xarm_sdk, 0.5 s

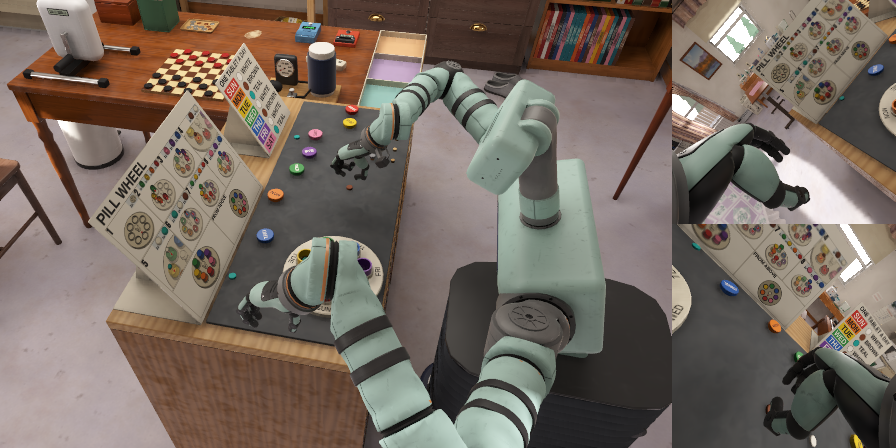R 494 -216 74, -3 -3 -100, 99 -14 -3, 11, tips 14 22 91, 14 56 92, 5 36 62. L 510 300 209, 0 0 -100, -100 7 0, 45, tips 13 -11 105, 18 -69 106, 3 -68 105. Camera 325 713 881, 15 -68 -72, -98 -22 1
right.set_servo_cartesian([493.6, -216.1, 73.5, -178.4, 1.9, 81.9])
right.set_gripper_position(118)
right.move_thumb(14.3, 22.4, 90.9)
right.move_index(14.3, 56.1, 92.1)
right.move_middle(5.5, 36.2, 62.3)
left.set_servo_cartesian([509.9, 299.6, 209.3, 179.8, -0.3, -94.1])
left.set_gripper_position(477)
left.move_thumb(12.6, -10.6, 104.7)
left.move_index(18.2, -68.5, 105.6)
left.move_middle(3.2, -68.3, 105.2)

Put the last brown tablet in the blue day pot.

right.set_servo_cartesian([500.6, -254.3, 23.6, -181.1, 1.0, 85.6])
right.set_gripper_position(124)
right.move_thumb(14.7, 22.0, 90.8)
right.move_index(14.2, 56.3, 92.1)
right.move_middle(5.4, 36.2, 62.4)
left.set_servo_cartesian([509.7, 299.1, 209.5, 179.8, -0.2, -94.1])
left.set_gripper_position(481)
left.move_thumb(12.7, -9.9, 104.7)
left.move_index(18.2, -68.7, 105.6)
left.move_middle(3.2, -68.7, 106.0)
